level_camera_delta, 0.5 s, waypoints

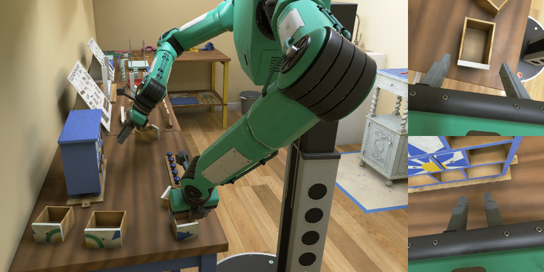R -292 499 1167, -57 81 -15, -25 0 97, 26. L -35 545 772, -16 84 53, 96 0 29, 79. Base. Camera 625, 0 39 92, 100 -1 0

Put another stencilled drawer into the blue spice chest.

R526507591497486507523 L500500501 B500500500
